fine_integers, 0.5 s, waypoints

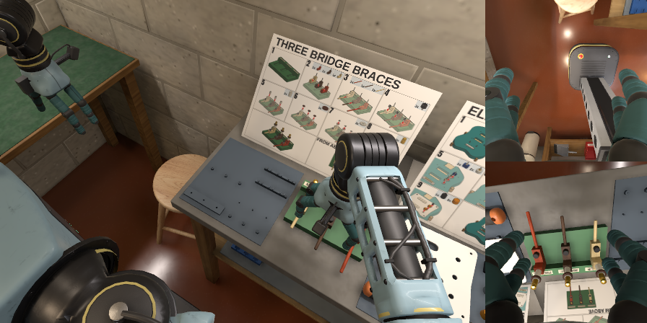R 409 -366 997, 1 0 -100, 12 99 0, 90, tips 19 -54 130, 19 53 130, -19 53 130, -19 -53 130. L 318 249 1048, 0 0 -100, 0 -100 0, 112, tips 19 66 131, 19 -66 131, -19 -66 131, -19 66 131. Base. Camera 93 -344 1553, 51 29 -81, 52 -86 2
40922,-36631,99714,1879,31210,-28,9032,1852,-5364,12997,1857,5287,13025,-1857,5266,13028,-1857,-5268,13003,31755,24930,104754,31404,1,-38,11170,1856,6611,13104,1857,-6613,13101,-1857,-6613,13102,-1857,6614,13101,0,0,0

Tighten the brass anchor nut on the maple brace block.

38928,-37355,98600,195,31407,-14,11170,1851,-6621,13076,1857,6620,13090,-1857,6603,13096,-1857,-6589,13088,31846,24952,104708,31408,1,-15,11170,1856,6611,13104,1857,-6614,13101,-1857,-6614,13101,-1857,6613,13101,6,-6,-2
